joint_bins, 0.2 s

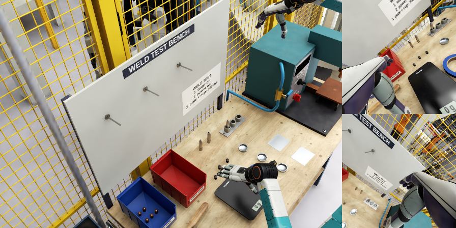R joints 124 31 -90 72 -92 87 -138, 601 -142 1597, 0 0 -100, 100 0 0, 93, tips 15 -10 122, 21 103 119, 4 105 123, -13 105 119, -28 101 98. L joints 9 44 -24 123 22 -76 40, 444 227 1098, 0 0 -100, -100 0 0, 93, tips 14 37 105, 21 -130 99, 4 -132 103, -13 -133 99, -32 -124 77. Torso joints 679. Camera 63 929 2334, 51 -47 -72, -73 -68 -7

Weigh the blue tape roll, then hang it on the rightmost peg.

128 128 128 128 128 128 128 255 128 128 128 128 128 128 128 128 128 128 128 128 128 128 128 133 106 111 121 105 123 133 255 128 128 128 128 128 128 128 128 128 128 128 128 128 128 128 128
